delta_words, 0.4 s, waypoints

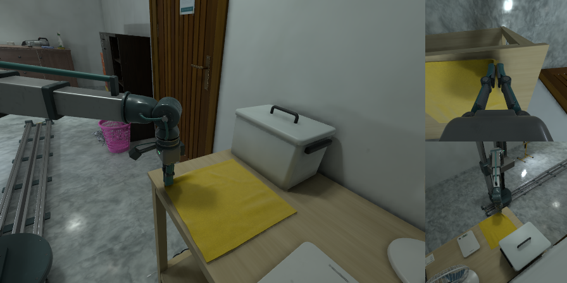R -106 402 488, -2 100 3, -53 -3 85, 4. Camera 1163, 4 46 89, 100 -9 0

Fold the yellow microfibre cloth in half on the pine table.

R right 44 up 69 near 53 tipaway 6 tipleft 4 close 4
